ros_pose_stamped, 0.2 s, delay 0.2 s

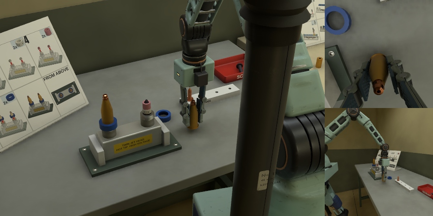R 529 42 47, -1 0 -100, 22 -98 0, 30. Base. Camera -476 335 775, 82 -17 -55, -21 -98 -2
pose: {position: {x: 0.5291, y: 0.0417, z: 0.0474}, orientation: {x: -0.994, y: -0.110, z: 0.004, w: 0.002}}
gripper: {position: 0.0296}
base: {forward: 0.0000, left: 0.0000, turn_left: 0.000}

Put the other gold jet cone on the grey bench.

pose: {position: {x: 0.5288, y: 0.0421, z: 0.0379}, orientation: {x: -0.994, y: -0.110, z: 0.004, w: 0.002}}
gripper: {position: 0.0200}
